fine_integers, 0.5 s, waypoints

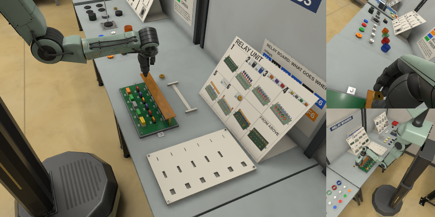R 547 18 90, -1 0 -100, 35 94 -1, 17, tips 19 38 149, 31 74 150, 8 74 150, -13 48 76. Base. Camera 227 -876 784, 30 64 -71, 91 -42 -1
54696,1780,9004,-5612,-30836,82,1684,1906,3791,14851,3085,7354,15016,775,7417,14952,-1323,4833,7628,0,0,0

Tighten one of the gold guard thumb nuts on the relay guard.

54670,1794,8965,-16025,-27057,-56,184,2095,5198,14388,2985,6454,14716,740,6706,14647,-1321,4936,7047,4,0,-2
